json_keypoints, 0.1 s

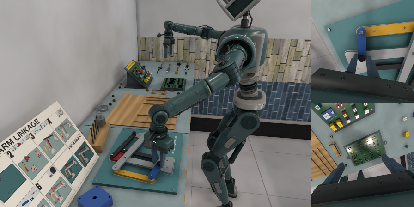R 537 -265 241, 0 0 -100, 0 -100 0, 110. L 274 717 51, 0 0 -100, 95 -31 0, 26. Base. Camera 23 1425 652, 31 -85 -42, -94 -34 -1
{"right": {"points": [537.3, -265.4, 360.6, 537.3, -200.4, 240.6, 537.3, -330.4, 240.6]}, "left": {"points": [273.9, 716.5, 170.8, 295.7, 709.8, 50.8, 252.2, 724.0, 50.8]}, "base": [0.0, 0.0, 0.000]}

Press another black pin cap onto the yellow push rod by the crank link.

{"right": {"points": [537.2, -265.5, 360.5, 537.3, -200.5, 240.5, 537.3, -330.5, 240.5]}, "left": {"points": [274.1, 716.5, 184.8, 295.8, 709.8, 64.7, 252.2, 724.0, 64.8]}}
